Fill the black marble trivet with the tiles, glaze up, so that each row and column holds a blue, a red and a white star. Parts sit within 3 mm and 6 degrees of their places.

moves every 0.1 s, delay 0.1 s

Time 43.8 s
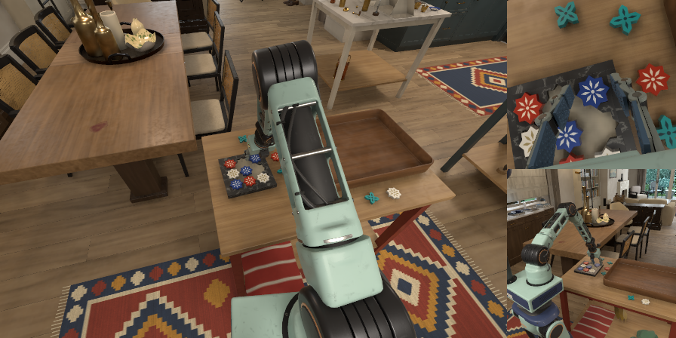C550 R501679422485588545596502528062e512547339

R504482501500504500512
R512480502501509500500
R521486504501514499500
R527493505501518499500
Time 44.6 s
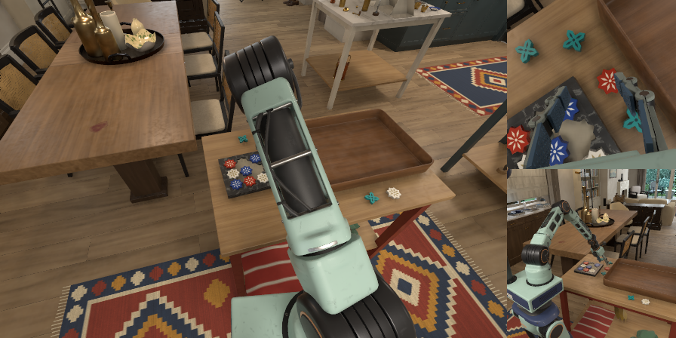C550 R519673425504587548599502489074e501547335

R515515503501507499500
R508509501
R502503500
hold
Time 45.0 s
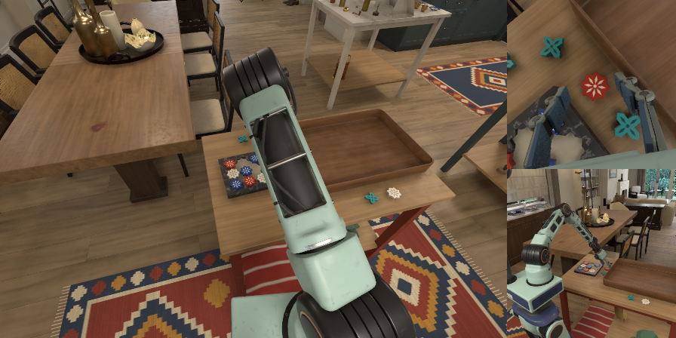C550 R523677426508587549598501482074e502550337

hold
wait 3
R499500500
hold
hold
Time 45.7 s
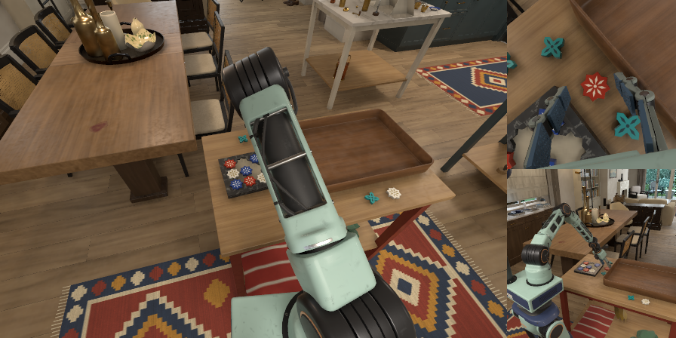C550 R523677426508587549598501483074e501550337

hold
R502505499500501500493
R503509499500501500489
R502513499
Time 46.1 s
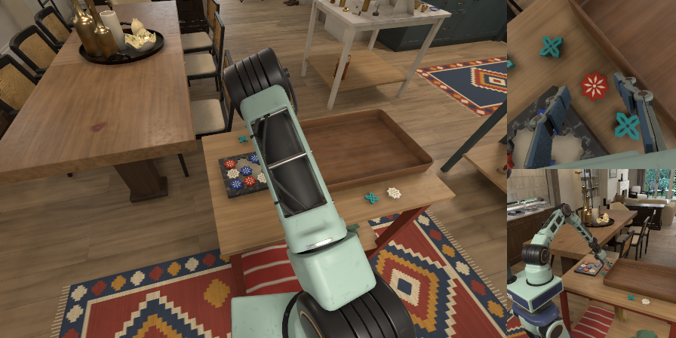C550 R523679426508587549598501482067e502551337

R501513500
R500509500
R500503500
hold
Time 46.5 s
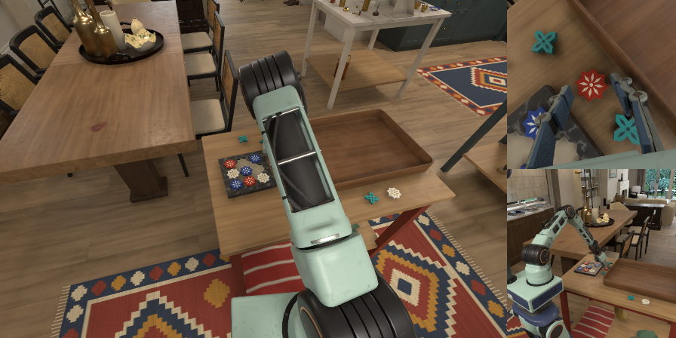C550 R523683426508587549598501482063e507552340

hold
R500500500500500500480
hold
hold
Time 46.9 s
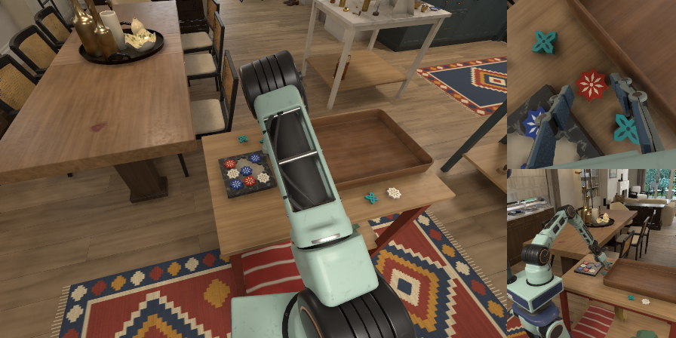C550 R524683426508587549598501482054e507552340

hold
hold
hold
R500499500
R500491500500499500490e486498494
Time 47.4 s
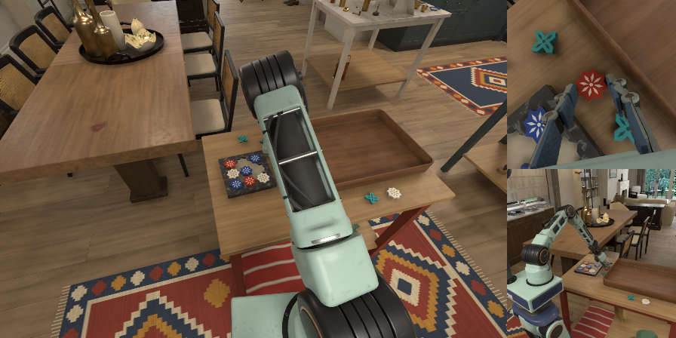C550 R524683426508587549598501482049e507552340

R500482499500498500500e483492490
R495476495500492500500e502480490
R492477491500487500500
R491484488499484500500e521477493
